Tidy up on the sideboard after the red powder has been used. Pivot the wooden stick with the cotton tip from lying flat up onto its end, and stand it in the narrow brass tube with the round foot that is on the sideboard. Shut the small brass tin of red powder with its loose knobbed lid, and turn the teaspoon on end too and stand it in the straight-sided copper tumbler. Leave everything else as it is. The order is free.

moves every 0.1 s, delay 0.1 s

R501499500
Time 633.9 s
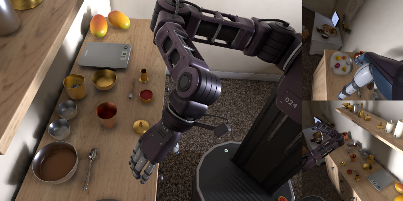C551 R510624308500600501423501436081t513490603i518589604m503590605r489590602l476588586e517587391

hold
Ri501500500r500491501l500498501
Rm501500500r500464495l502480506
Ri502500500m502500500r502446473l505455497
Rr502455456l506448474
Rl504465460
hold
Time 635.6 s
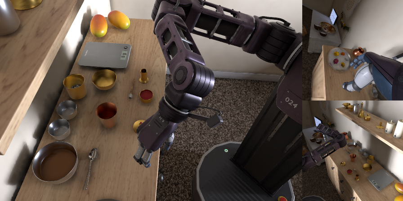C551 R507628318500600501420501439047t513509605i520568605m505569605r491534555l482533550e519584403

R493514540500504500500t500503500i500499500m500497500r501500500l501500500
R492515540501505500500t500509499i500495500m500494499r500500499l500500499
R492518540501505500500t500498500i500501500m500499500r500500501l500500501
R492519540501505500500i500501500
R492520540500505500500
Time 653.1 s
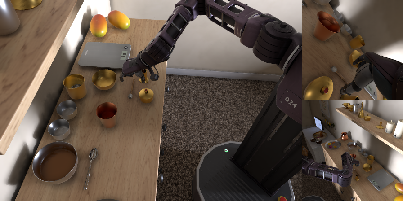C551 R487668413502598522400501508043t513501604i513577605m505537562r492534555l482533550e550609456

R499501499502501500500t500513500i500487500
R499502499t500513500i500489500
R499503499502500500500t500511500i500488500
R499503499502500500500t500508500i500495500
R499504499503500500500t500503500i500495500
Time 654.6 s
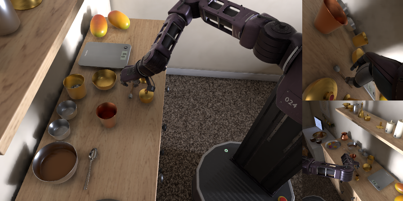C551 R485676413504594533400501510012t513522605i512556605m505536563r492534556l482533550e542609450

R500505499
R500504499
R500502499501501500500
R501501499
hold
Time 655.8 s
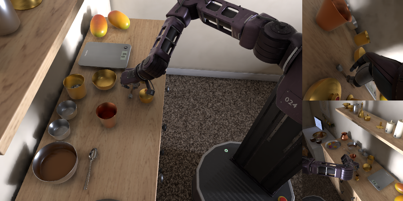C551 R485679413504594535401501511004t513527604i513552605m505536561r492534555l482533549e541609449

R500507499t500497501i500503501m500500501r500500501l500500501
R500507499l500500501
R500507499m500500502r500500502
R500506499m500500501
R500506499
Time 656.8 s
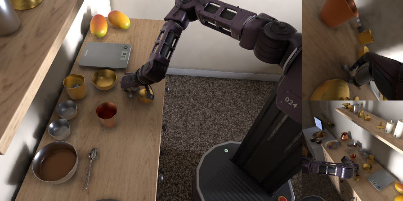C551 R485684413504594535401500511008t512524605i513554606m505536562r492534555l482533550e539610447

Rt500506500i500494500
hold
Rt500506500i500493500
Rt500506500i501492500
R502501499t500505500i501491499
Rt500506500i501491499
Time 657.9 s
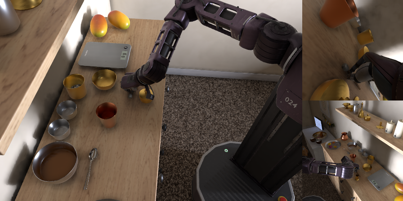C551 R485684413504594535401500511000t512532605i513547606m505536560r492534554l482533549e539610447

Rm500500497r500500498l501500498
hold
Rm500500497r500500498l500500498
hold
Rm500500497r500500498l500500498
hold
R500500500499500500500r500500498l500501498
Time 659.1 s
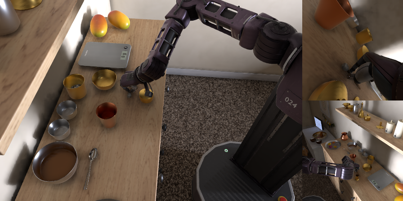C551 R484683413504596527401500515000t513532605i513548607m505537553r492535548l482534544e541609449

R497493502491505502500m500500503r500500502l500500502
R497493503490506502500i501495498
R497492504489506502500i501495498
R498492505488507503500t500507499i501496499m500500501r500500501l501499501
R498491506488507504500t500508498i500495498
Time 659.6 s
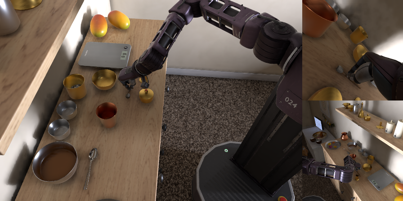C551 R482679415503600510403500525000t513532604i515540605m505537556r492535550l482534546e546609453

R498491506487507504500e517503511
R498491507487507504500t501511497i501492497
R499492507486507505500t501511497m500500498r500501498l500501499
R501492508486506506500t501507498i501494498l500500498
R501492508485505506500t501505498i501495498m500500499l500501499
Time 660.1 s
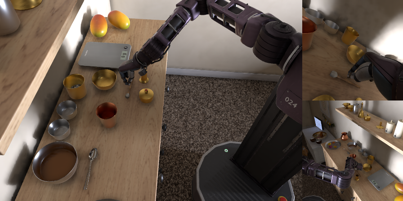C551 R481675418495599486407500536000t512535605i514543605m505537555r492535550l482534545e554610459

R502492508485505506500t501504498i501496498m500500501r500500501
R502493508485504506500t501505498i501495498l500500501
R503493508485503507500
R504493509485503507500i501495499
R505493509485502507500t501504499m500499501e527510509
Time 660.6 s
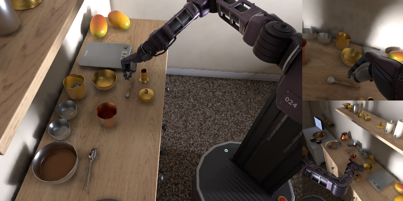C551 R482671421482591462409500542000t512535604i514543605m505537556r492535550l482534546e566612464

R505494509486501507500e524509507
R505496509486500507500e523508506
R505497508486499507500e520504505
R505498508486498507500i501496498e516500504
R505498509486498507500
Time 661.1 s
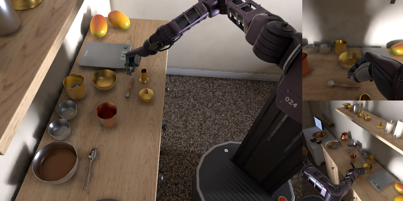C551 R484668425472576442409499542000t512534604i515543605m505536557r492535550l482534546e576615466

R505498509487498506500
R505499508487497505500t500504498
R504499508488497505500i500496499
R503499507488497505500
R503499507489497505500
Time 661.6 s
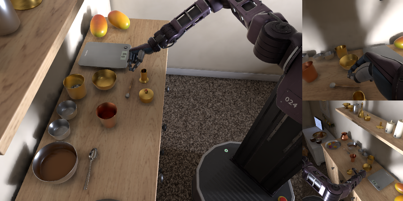C551 R486667430469559425408499538000t512535604i515543606m505536557r492535550l482534546e576608467

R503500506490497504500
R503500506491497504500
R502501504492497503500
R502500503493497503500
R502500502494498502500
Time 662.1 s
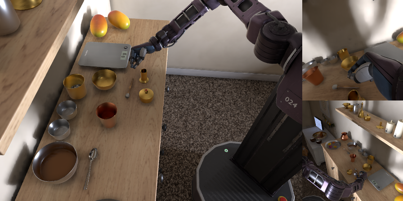C551 R487667433470545416406498533000t512534604i515543605m505536557r492535550l482534546e572606466

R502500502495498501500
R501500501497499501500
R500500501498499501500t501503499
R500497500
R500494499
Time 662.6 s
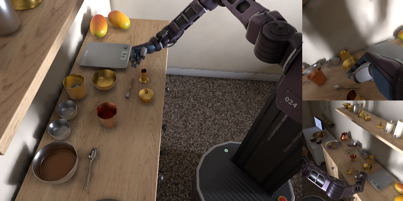C551 R488666434471539413405499531000t512534604i515543605m505536557r492535550l482534546e570606465

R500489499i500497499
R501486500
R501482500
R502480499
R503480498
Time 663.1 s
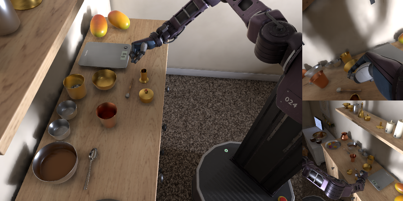C551 R488659434471539413405499531000t512534604i515543605m505536557r492535550l482534546e573601466

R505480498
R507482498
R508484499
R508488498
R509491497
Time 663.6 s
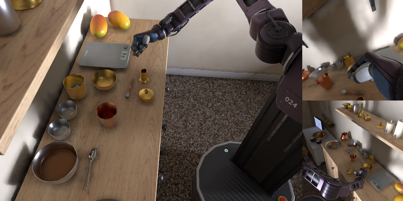C551 R491651434470540413405499532000t512534604i515543605m505536557r492535550l482534546e578595466

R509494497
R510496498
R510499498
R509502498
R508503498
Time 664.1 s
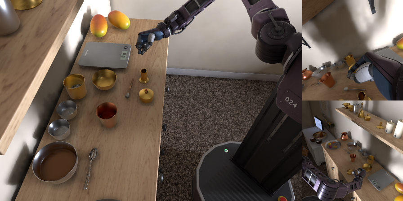C551 R496650433470539413405498532000t512534604i515543605m505536557r492535550l482534546e583594467

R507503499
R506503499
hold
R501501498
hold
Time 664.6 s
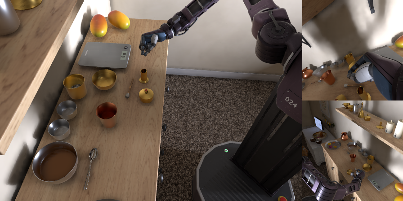C551 R498651433471539413405498531000t512534604i515543605m505536557r492535550l482534546e584594467

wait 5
R499500498
hold
hold
hold
Ri501497499
Rt500498500i500505501
Rt500485502i498520503m500500502r500499501l500500501
Rt499468502i498537501m500500503r500499502
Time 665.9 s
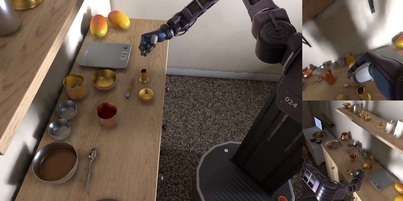C551 R498651433471539413405498531000t512531604i515549607m505536558r492535551l482534546e584594467

Rt500459499i498537498m500500504r500499504l500500501
Ri500529495m500500504r500499504l500500501
Rt501482497l500500501
Rt500492498l500500501
Rl500500501
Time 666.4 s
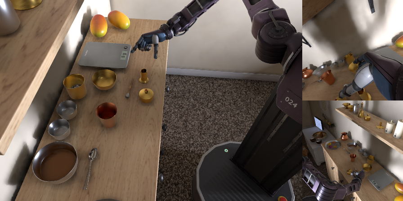C551 R498651433471539413405498531059t512490603i513587604m505536563r492533555l482534547e584594467

Rt500499500l501499503
Rt500505501i499495501
R500499498t501510499i499489495
R500500497501500499500t500513495i499488493
R499501497502501499500t501511494i500490489
R497501496503501499500i501491489
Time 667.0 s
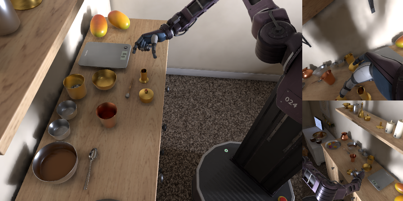C551 R498651433471540413405499531043t512500602i513575600m505536563r492533555l483533550e584594467

R496501496504501499500i501490493
R496502495505500498500t499496491i501490496
R497503494506501497500t499500487i501491499
R497504494506501497500t500509491
R496504493506501498500t500511494i500495500
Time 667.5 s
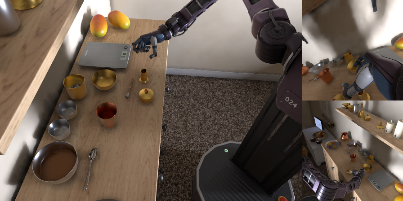C551 R496653431471548417406500533029t513507595i514561592m505536563r492533555l483533550e583594467

R496504493507501498500t500510497i500495500
R495504492507501497500t501510499
R495504493508501497500t500502500i500499500m500500499
R496505492508501497500t500501499i500496498m500500498r500501498l500500498
R496504492508502497500t500501500i500499500m500501500r500501500l499500500
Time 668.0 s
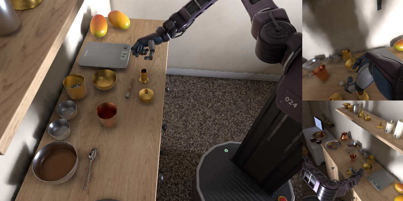C551 R494655429472558424406500534014t514520591i514555592m505536562r492533555l483533550e582595467

R495504492507502497500t501503500m500500501l499500500
R495504493507501497500t501504500i500501501r500500501l500500501
R495505493507501497500t500501500i500499500
R496504493506501497500t500503499i500496499m500500498r500500499l501500499
R496503494505501498500t500502500i500501500m499500500r499500500l501500500
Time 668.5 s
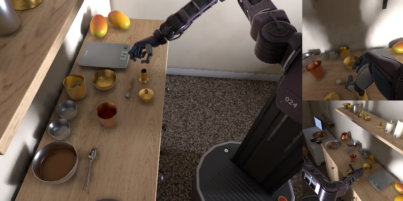C551 R492658426474568432407501537010t514522590i515554591m506536563r492534555l482533550e582600467

R497503495505501498500
R498503496505501498500m500500501r500500501
R498503496504500499500i500501500
R499502497503500499500
R499501497
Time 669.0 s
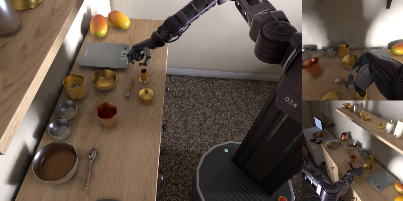C551 R490660424475574437407501538009t514524590i515555592m505536562r492534556l483533550e580602467

hold
hold
hold
R500500498501500500500
R499500497502500500500
R498501496504499499500
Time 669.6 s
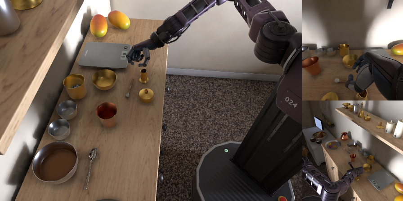C551 R490660424475575439407501538009t514524590i515555591m505536562r492534556l483533550e580603467

R497501495505499499500
R496502493506498498500
R495503491507498498500
R494504491509498497500
R493505491510497497500
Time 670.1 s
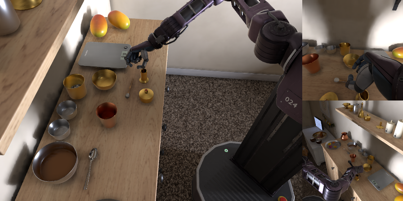C551 R488662422479581446406500535009t514524590i515555591m505536562r492534556l483533550e574602466

R494506491511497497500
R494508491512497497500
R494509492513496496500
R494511493514496496500
R495512493514496496500
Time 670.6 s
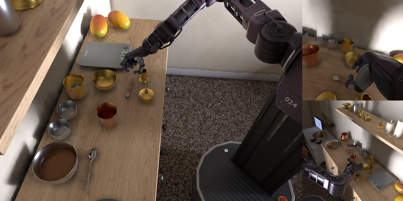C551 R485666419487592462404499530009t514524590i515555591m505536562r492534556l483533550e565601463

R495513493514496496500
R496514494515496496500
R496514495515496496500
R497514495515496496500
R497514495514496496500
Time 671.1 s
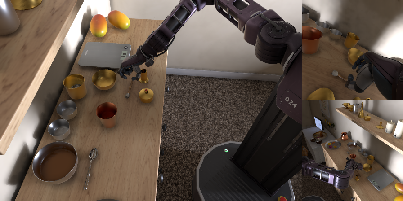C551 R483673417496599485403500523009t514524590i515555591m505536562r492534556l483533550e554602459

R498515496512497497500
R499515497509498498500
R500513498505499499500
R501512498
R500511499
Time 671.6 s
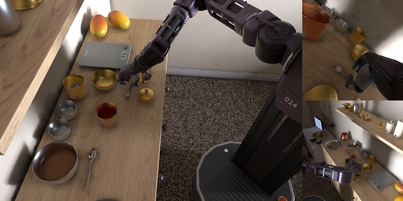C551 R482680416501600500402501519009t514524590i515555591m505536562r492534556l483533550e548605455

R500510499
R500509499
R501508499
R501506499
R501505499
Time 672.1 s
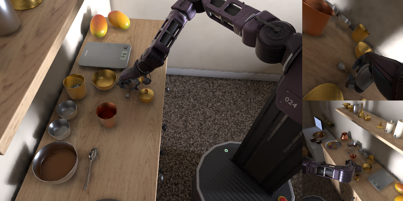C551 R482685416501600500402501519009t514524590i515555591m505536562r492534556l483533550e546606453

hold
hold
R500500500
hold
hold
hold
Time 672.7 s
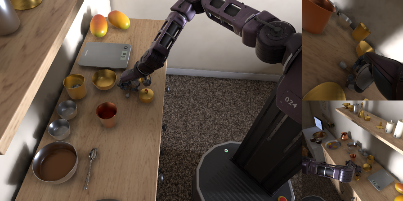C551 R482687416501600500402501519009t514524590i515555591m505536562r492534556l483533550e546606453

hold
hold
R501499499
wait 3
R501500500t500505500i500495500
R502501500
hold
Ri500495500
Ri500495500
